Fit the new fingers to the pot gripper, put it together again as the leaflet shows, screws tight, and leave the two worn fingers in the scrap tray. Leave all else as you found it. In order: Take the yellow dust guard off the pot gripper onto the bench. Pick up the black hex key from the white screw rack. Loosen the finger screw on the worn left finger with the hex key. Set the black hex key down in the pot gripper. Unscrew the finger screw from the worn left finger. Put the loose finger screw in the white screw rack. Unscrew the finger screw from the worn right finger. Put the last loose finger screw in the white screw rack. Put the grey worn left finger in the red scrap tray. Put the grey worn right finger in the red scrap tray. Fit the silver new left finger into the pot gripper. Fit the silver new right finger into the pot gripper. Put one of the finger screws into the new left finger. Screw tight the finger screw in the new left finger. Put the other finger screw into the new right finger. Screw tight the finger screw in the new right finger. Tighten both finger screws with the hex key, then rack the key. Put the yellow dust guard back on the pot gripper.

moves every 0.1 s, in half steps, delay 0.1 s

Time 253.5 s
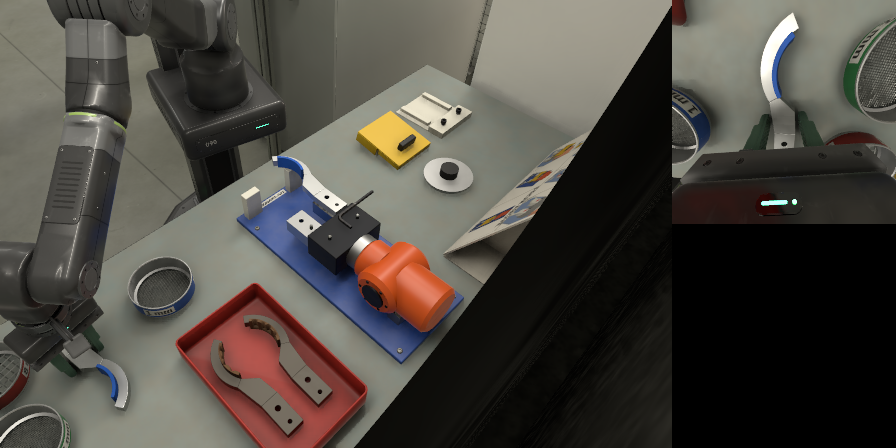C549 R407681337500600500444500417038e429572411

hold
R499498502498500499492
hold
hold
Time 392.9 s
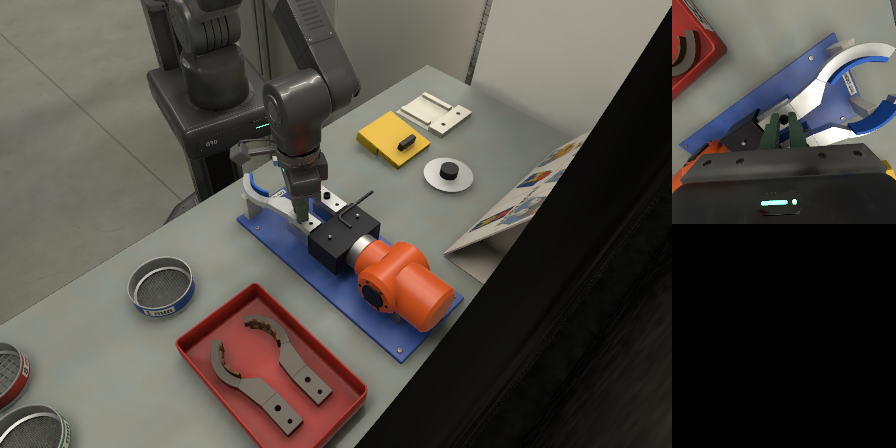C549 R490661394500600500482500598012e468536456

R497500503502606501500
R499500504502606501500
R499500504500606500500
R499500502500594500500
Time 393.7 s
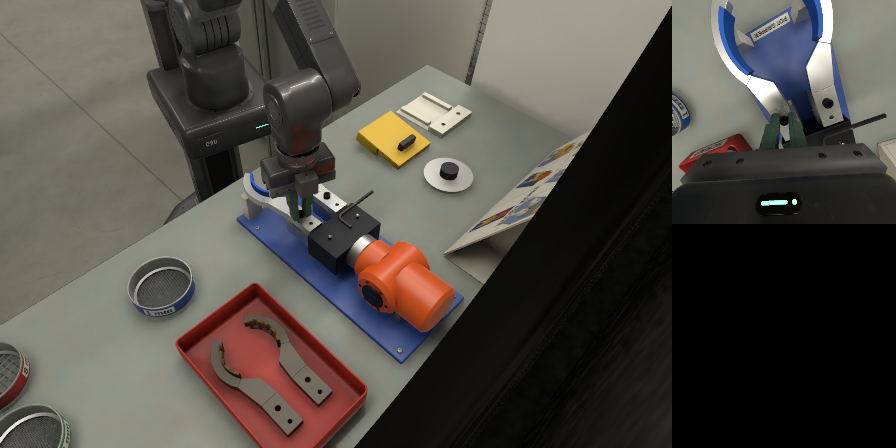C549 R490661395500600500592500540012e468536456

hold
R500500500500500500514
R500500500500500500510
hold
hold
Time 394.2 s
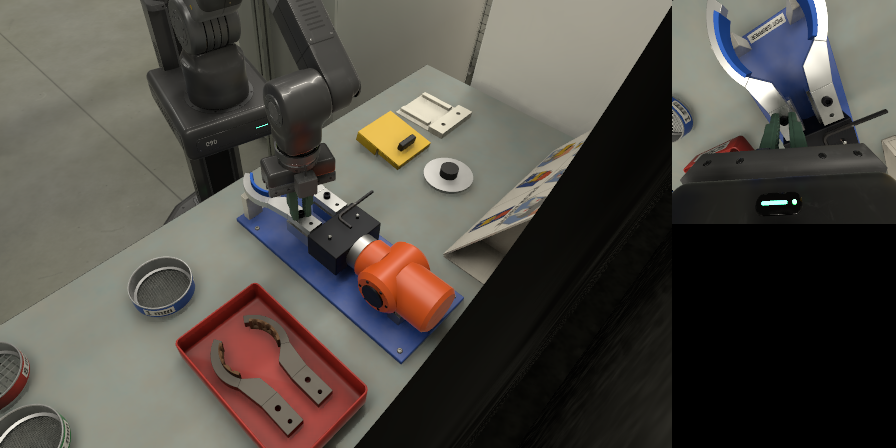C549 R490661395500600500592500538012e468536456

hold
hold
R499490502
R499478502
R499468504
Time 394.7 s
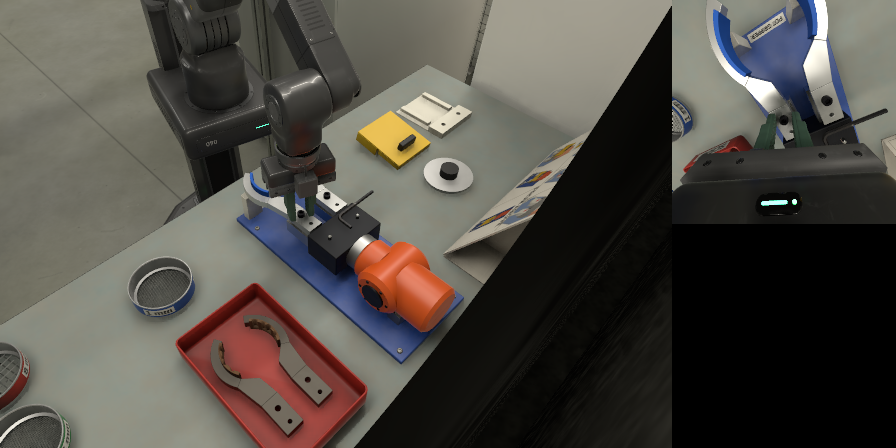C549 R490659395500600500592500538022e467535457

R501466504498496499500
R507474504494484500500
R511484505491472502500
R513492506489466503500
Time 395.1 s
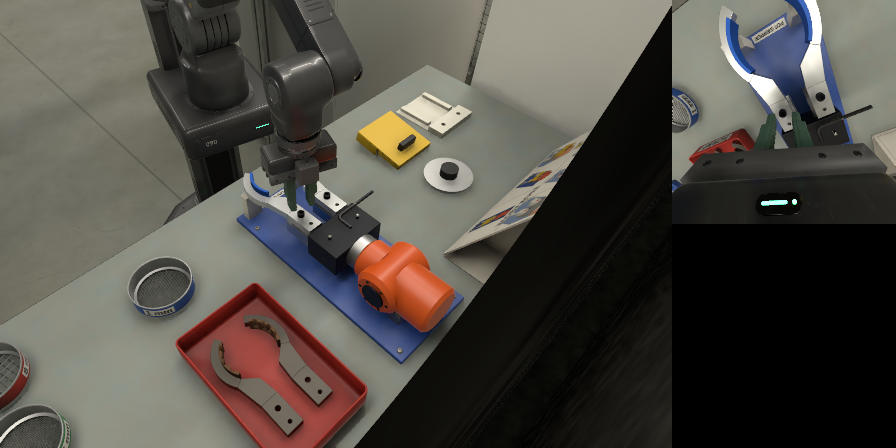C549 R490654395500600498590501543022e466533460

R512496508489464503500
R512500508489464503500
R515500507489466501500
R515500507489466501500
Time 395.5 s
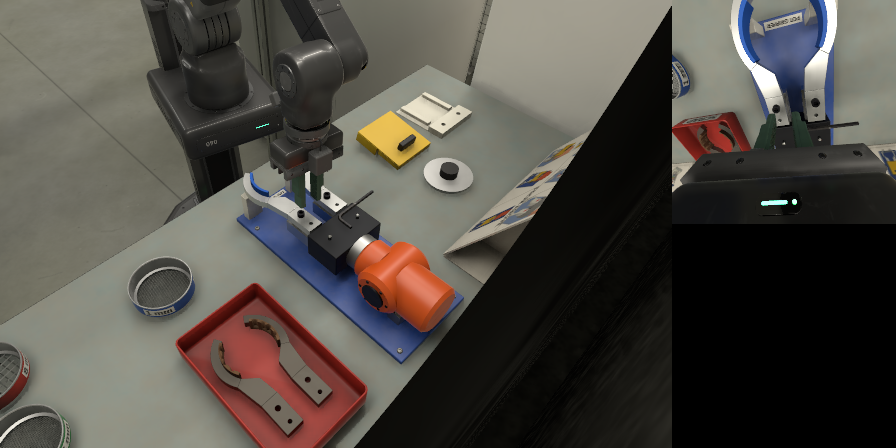C549 R493653396499599490576507564022e467532464

R515498507489466501500
R514498508489466503500
R514500508489466503500
R514500508489466501500
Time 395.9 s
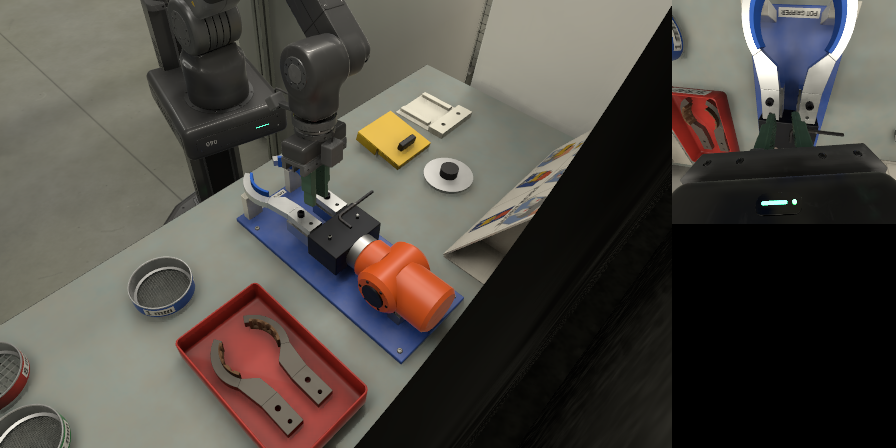C549 R497653397501598482557514581022e467531467

R515500507489466501500
R514498508489466501500
R517498507489466501500
R516498509489466503500
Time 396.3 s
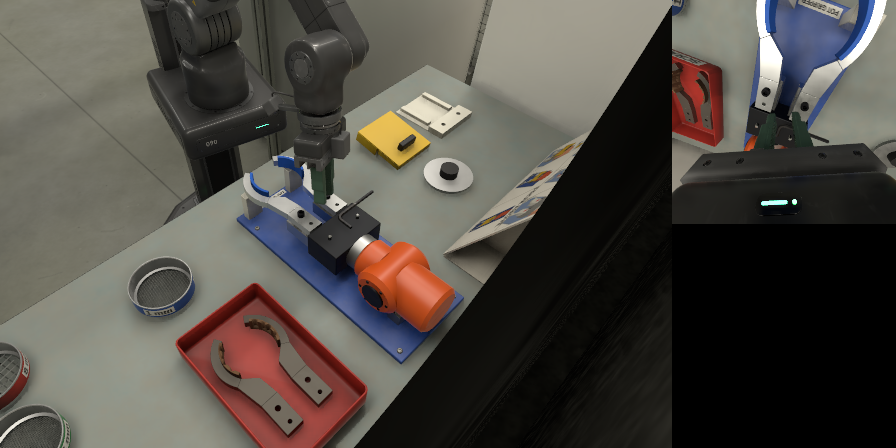C549 R500654399505597475535521591022e467530469

R515498507487466502500
R514500508489466501500
R514500508489466501500
R516500509489466501500
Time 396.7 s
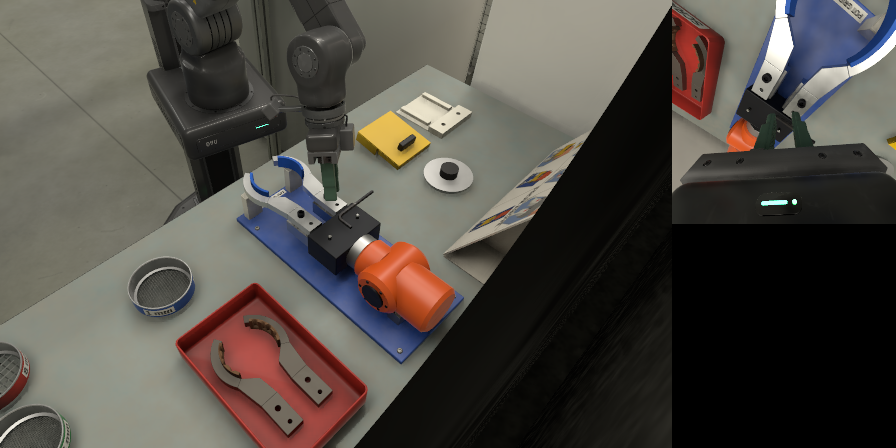C549 R504653400511595469510530595022e467529471

R516498509489466501500
R516498509489466503500
R516498509489466503500
R516498509489466501500
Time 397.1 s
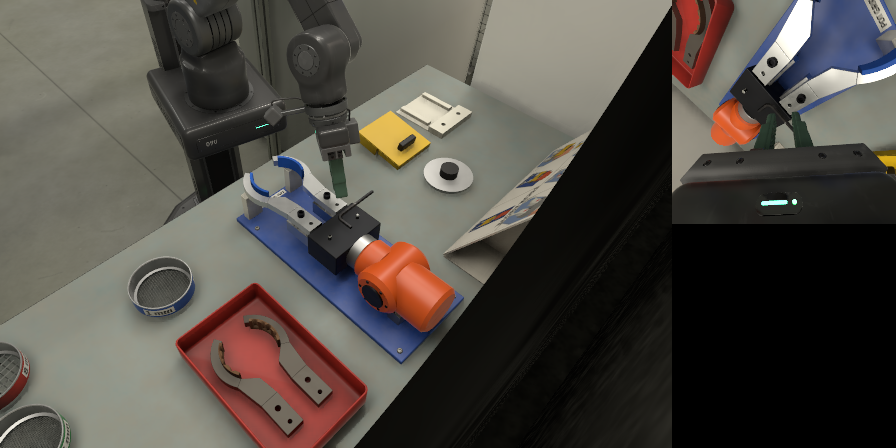C549 R508653402518592466485537592022e467529473

R516500509489466501500
R516500509489466501500
R516500509489466501500
R516498509489466501500
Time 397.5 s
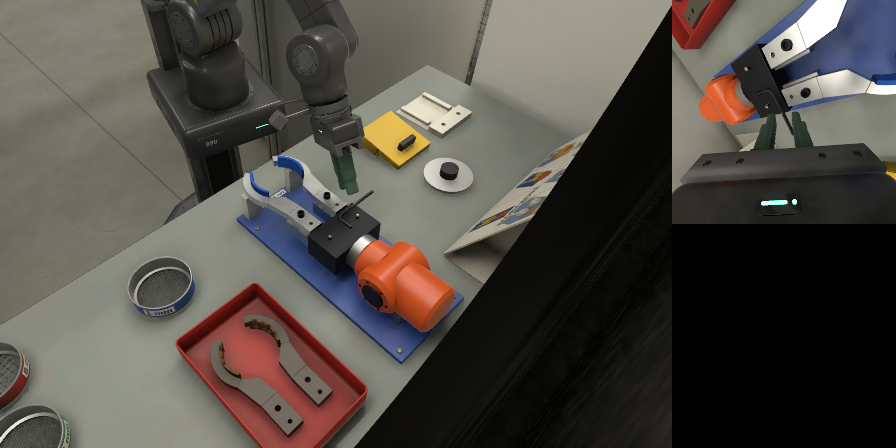C549 R512654403525590464462544582022e468529473

R516500511489466503500
R512502510491470502500
R508504507494476500500
R505508504496488501500
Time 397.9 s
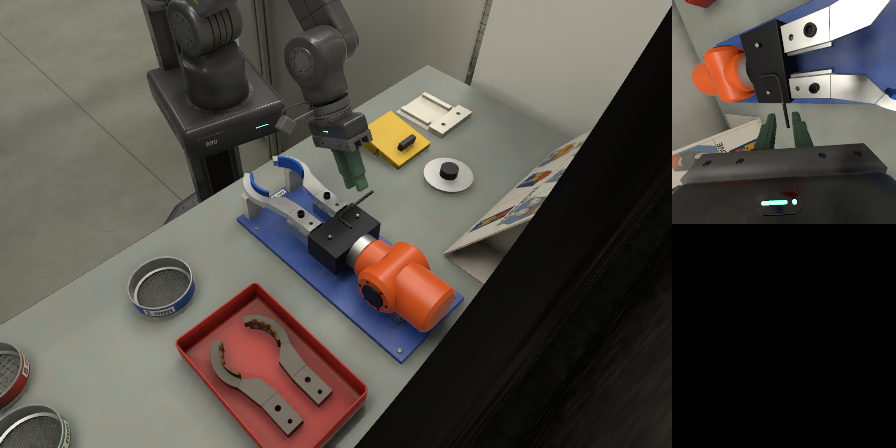C549 R515654405533587464443549566022e468529474

R503512503498496501500
R501510502
R498504501
hold
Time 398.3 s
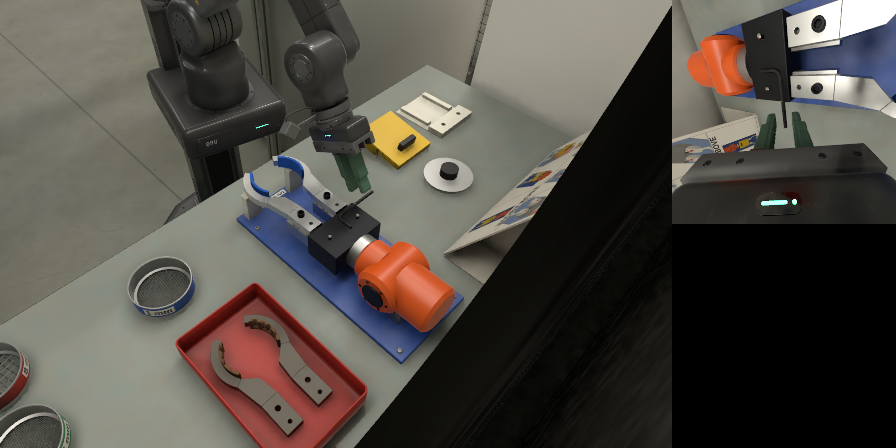C549 R516656405534587464439550562022e470530472

hold
hold
hold
R500502500
R502506499
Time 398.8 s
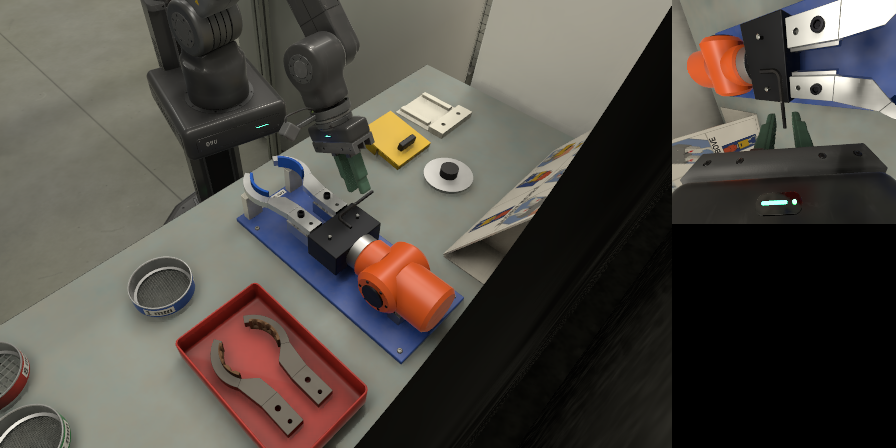C549 R516656405535587464439550562022e470530472

R504510495
R504512493
R504516493
R506518493
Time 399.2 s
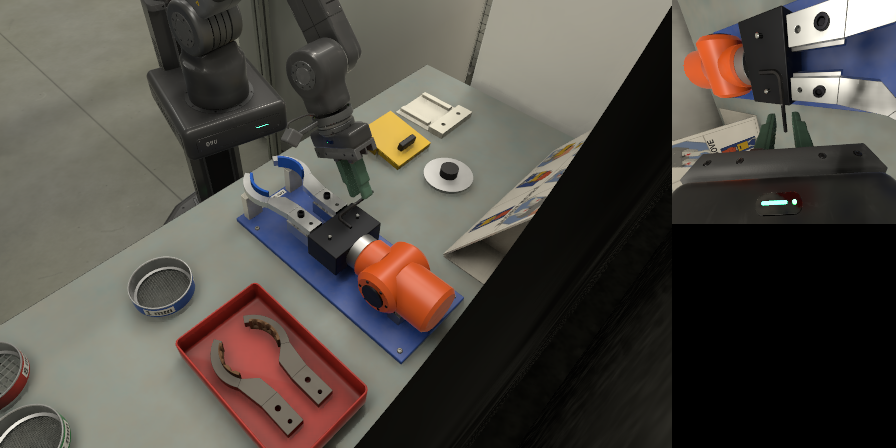C549 R517659404535587464439550562022e472531470

R506514493
R504510495
R501508496
R501506498
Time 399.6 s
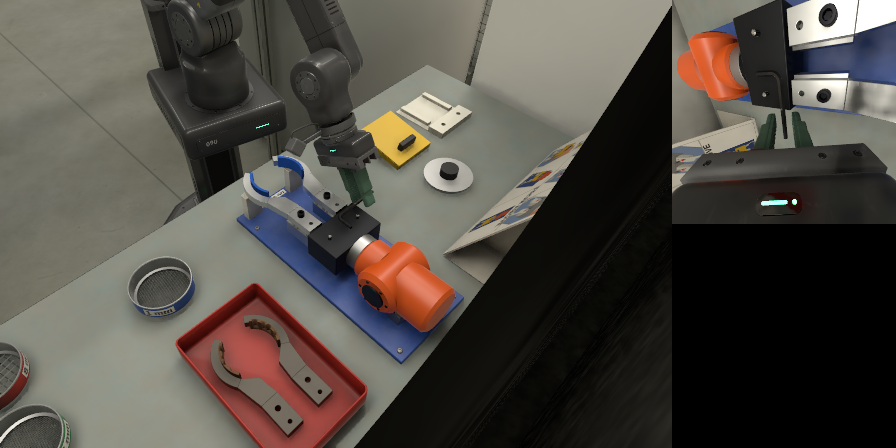C549 R518662403534587464439550562022e474533468

hold
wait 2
R500498500500500500494
hold
hold
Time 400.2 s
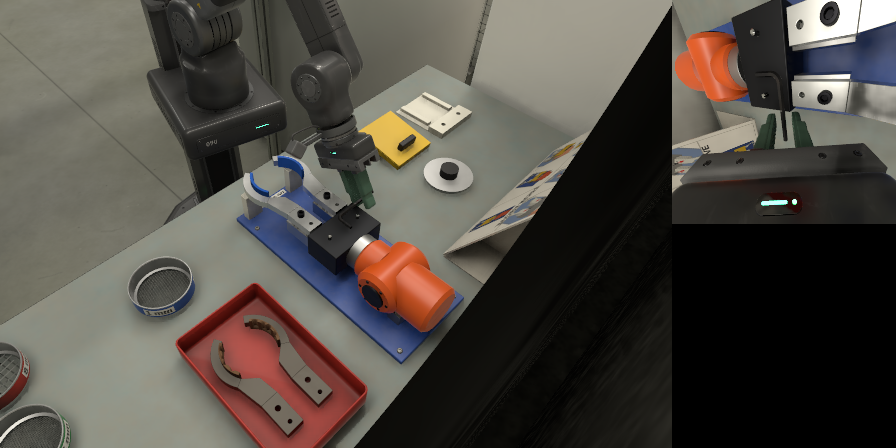C549 R519663402534587464439550562022e475534467

R498498501500500500494
hold
R498498501501500498497
hold
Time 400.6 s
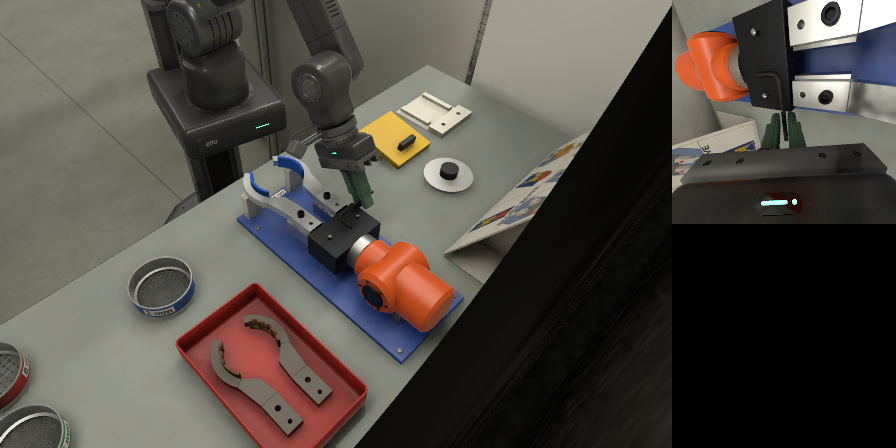C549 R519663402534587464439549562010e475534467

R499500502500500500497
hold
hold
R499500502500500500504
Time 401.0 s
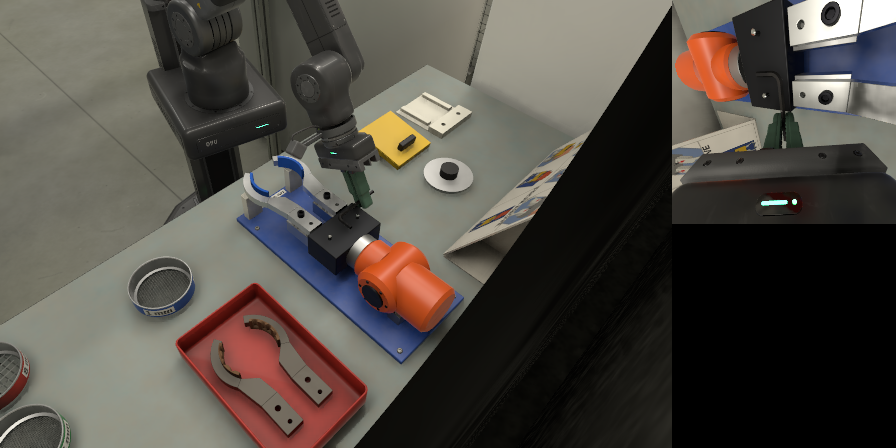C549 R519663402535587464439550562005e475534467

hold
hold
hold
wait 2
R499492502
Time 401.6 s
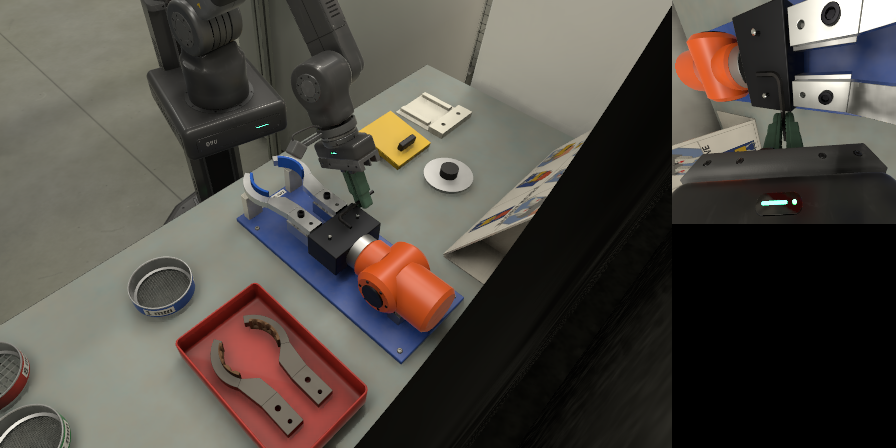C549 R519663402534587464439550562005e475534467

R499482502
R497474503
R495472503500498500500
R491476503498492508500
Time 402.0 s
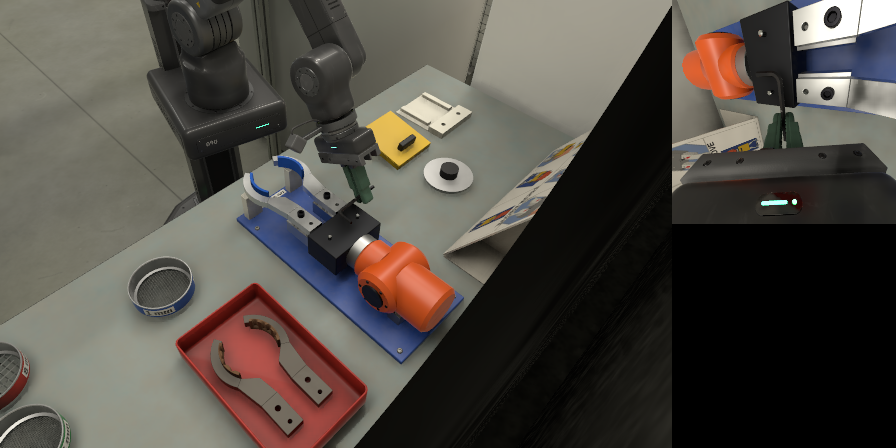C549 R518659403535587465439550562005e473532469

R489482503495486517500
R486488504496484522500
R484492504496482522500
R484494506496480522500
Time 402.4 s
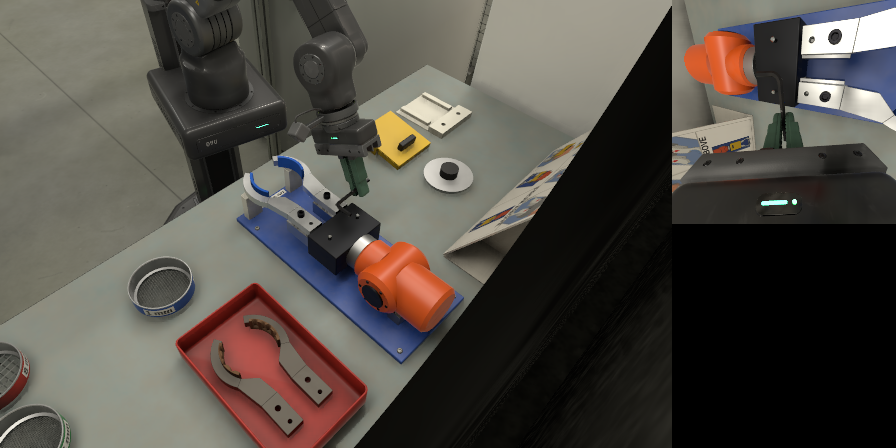C549 R516656403527590466427543554005e471530471

R484494506496480522500
R484494506494482521500
R482494505494482521500
R482494505496480522500
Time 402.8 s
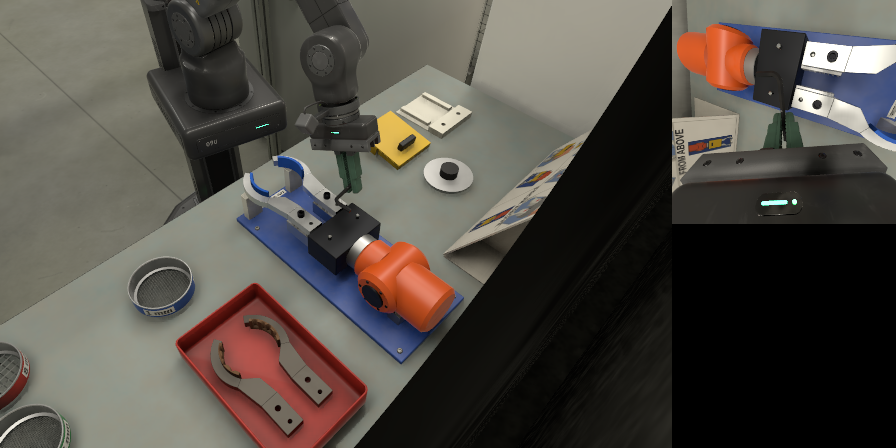C549 R513655404517592465414531541005e470530473

R482492503496480522500
R484492504495482524500
R484494506495482524500
R484494504496482522500
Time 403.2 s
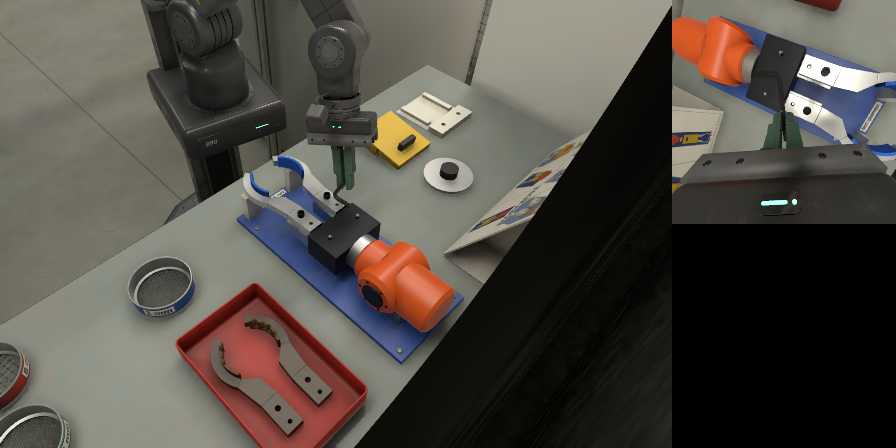C549 R509653405507593464405517527005e470529474

R482492503496482522500
R482492505496480522500
R482494505496480522500
R482494503494482521500
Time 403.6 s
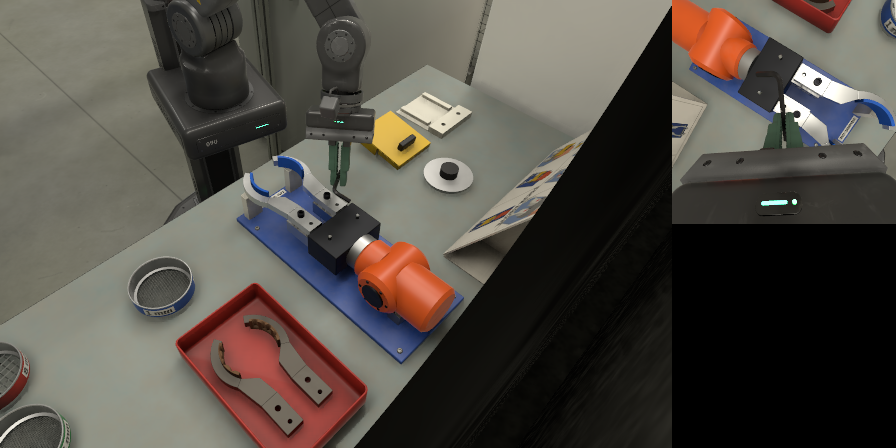C549 R506652406497592462401502513005e471529475

R482492503494482521500
R484492504496480522500
R484492504496480522500
R482494503495482524500
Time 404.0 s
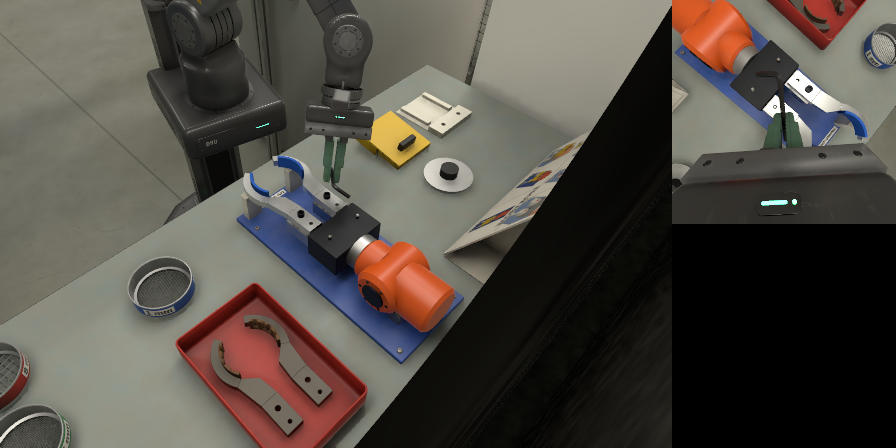C549 R503651406488590457401486498005e471529476

R482494503495482524500
R484496504496482522500
R484498504494480521500
R484498504494480521500
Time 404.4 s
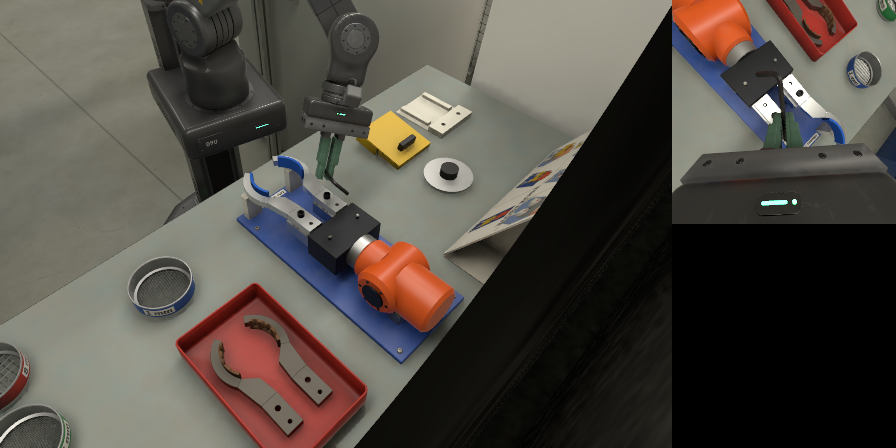C549 R500650407479585452406469486005e472529477

R482498503496482522500
R483498501496482522500
R485498502496480522500
R485498502496480522500
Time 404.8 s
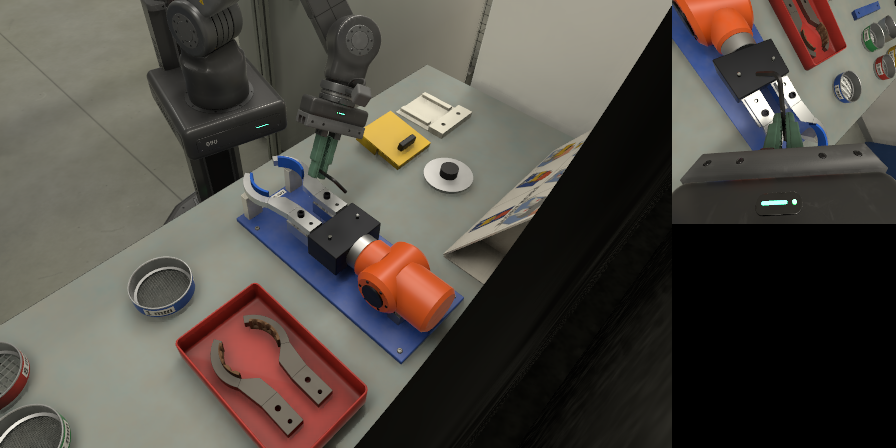C549 R496650407473579446415453474005e473530477

R485498502496482522500
R484498504496482522500
R484496504494482521500
R485496502494480521500
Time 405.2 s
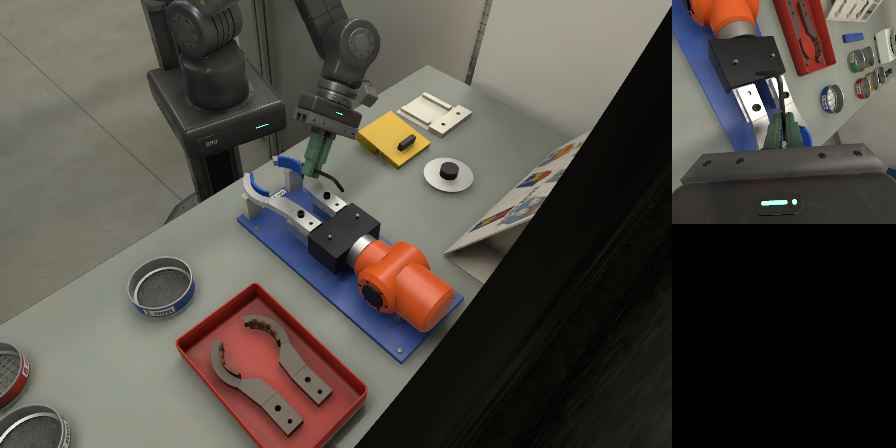C549 R493650408468573439429440465005e475531476

R485496502496480522500
R485498502496482522500
R487498502496482522500
R485498502495482524500
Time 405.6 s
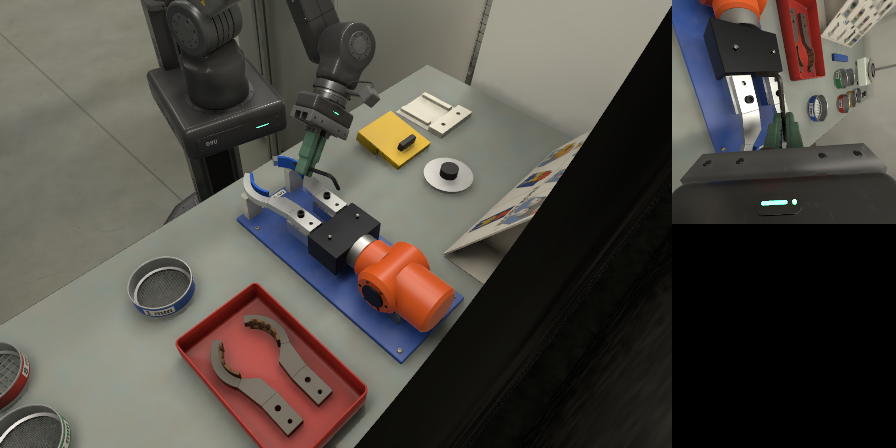C549 R490649408466565432445428458005e476531476

R487496502496480522500
R487496502496480522500
R487498502494482521500
R487500502494482521500
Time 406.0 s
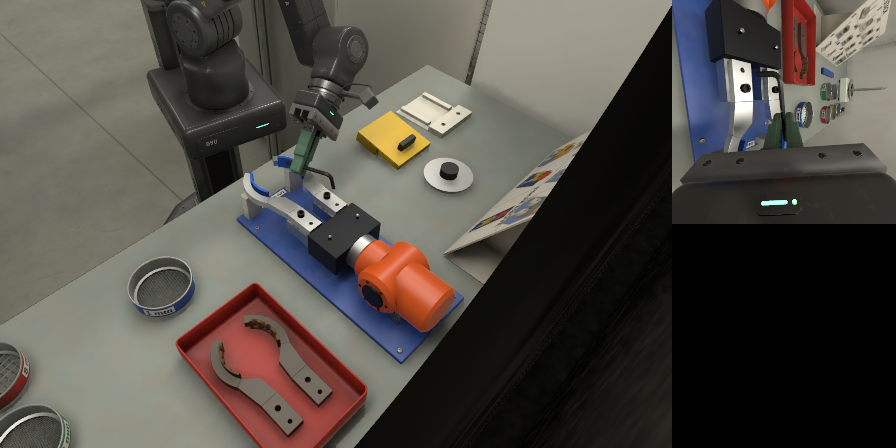C549 R488649408467557425465419454005e478532475

R489502501496482520500
R489508501498488514500
R493512502498494508500
R496514501
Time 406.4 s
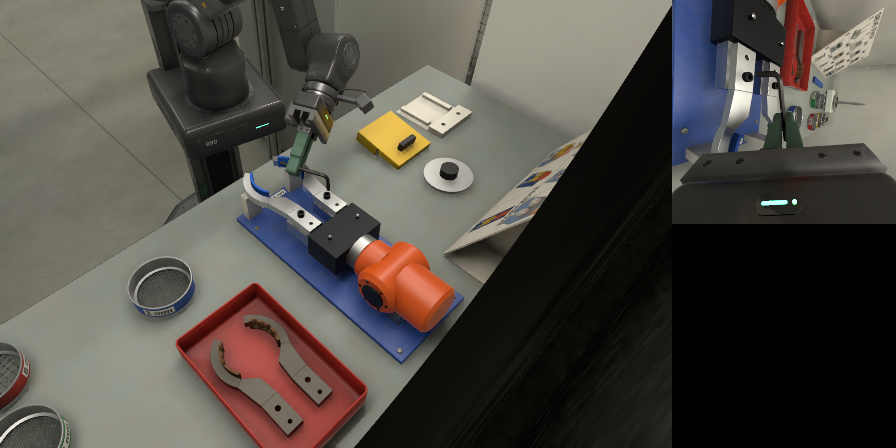C549 R486650409468551420480414453005e480534472

R498514501
hold
hold
hold
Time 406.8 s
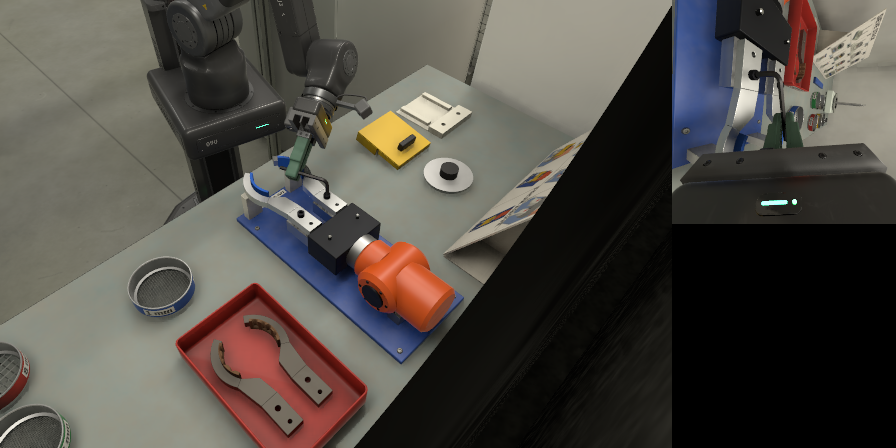C549 R486652409468550420481414453005e482536470

hold
R498500499
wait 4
R498500501
hold
hold
R499502502
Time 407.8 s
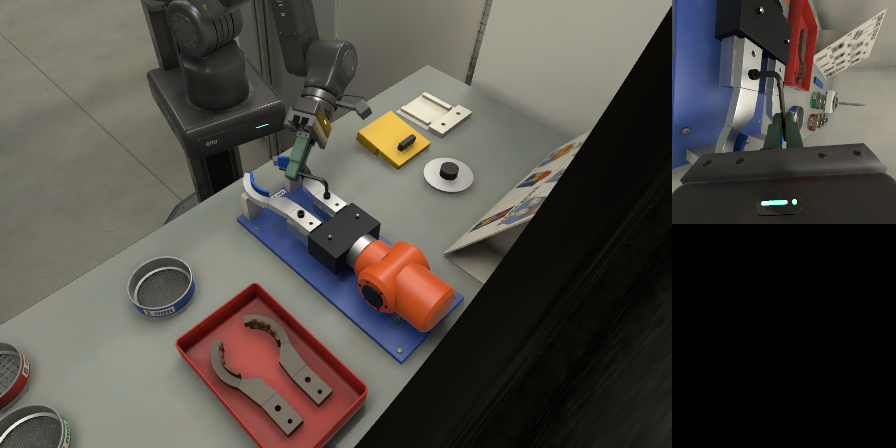C549 R485652409468550420481414453005e482536469

R498504501
hold
R498502499
R498502499
